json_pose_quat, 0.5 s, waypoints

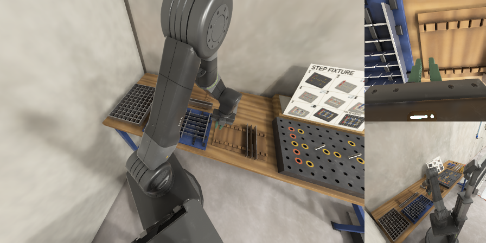R 115 -427 60, 0 0 -100, -76 -65 0, 15. Base. Head -32 54. Camera -108 -40 659, 50 -30 -81, -52 -85 0
{"arm": {"position": [0.115, -0.427, 0.060], "rotation": [0.001, -0.907, 0.421, -0.001], "gripper": 0.015}, "base": [0.000, 0.000, 0.000], "head": [-0.551, 0.948]}

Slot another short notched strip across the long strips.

{"arm": {"position": [-0.019, -0.539, 0.053], "rotation": [-0.002, -0.907, 0.421, 0.001]}}
